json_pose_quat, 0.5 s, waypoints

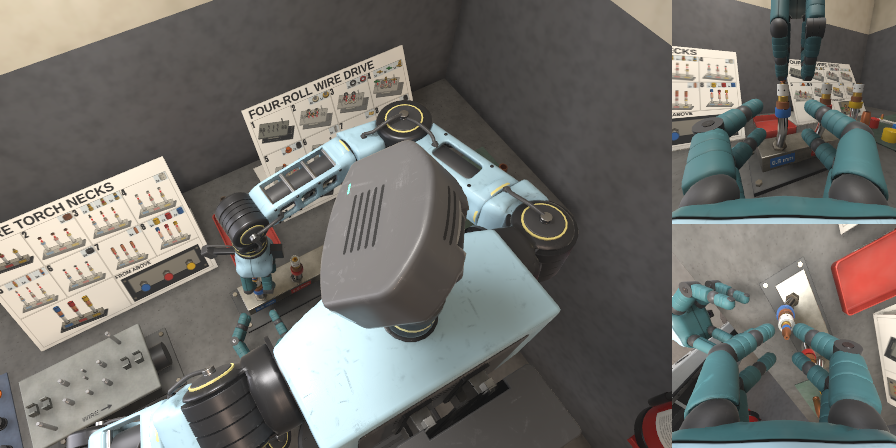R 345 111 180, 1 0 -100, 89 -46 0, 18, tips 18 -17 131, 19 17 131, -19 17 131, -19 -17 131. L 290 151 120, 90 -38 22, -39 -92 0, 42, tips 19 29 131, 19 -30 132, -19 -29 131, -19 29 131. Base. Camera -88 165 1079, 45 -23 -86, -49 -87 -2
{"right": {"position": [0.345, 0.111, 0.180], "rotation": [0.001, 0.856, 0.518, 0.003], "gripper": 0.018, "thumb": [0.018, -0.017, 0.131], "index": [0.019, 0.017, 0.131], "middle": [-0.019, 0.017, 0.131], "ring": [-0.019, -0.017, 0.131]}, "left": {"position": [0.290, 0.151, 0.120], "rotation": [0.155, 0.613, -0.124, 0.765], "gripper": 0.042, "thumb": [0.019, 0.029, 0.131], "index": [0.019, -0.030, 0.132], "middle": [-0.019, -0.029, 0.131], "ring": [-0.019, 0.029, 0.131]}, "base": [0.000, 0.000, 0.000]}

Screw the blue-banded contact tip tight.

{"right": {"position": [0.363, 0.108, 0.180], "rotation": [0.004, 0.510, 0.860, 0.001]}, "left": {"index": [0.019, -0.029, 0.131], "middle": [-0.019, -0.028, 0.131]}}
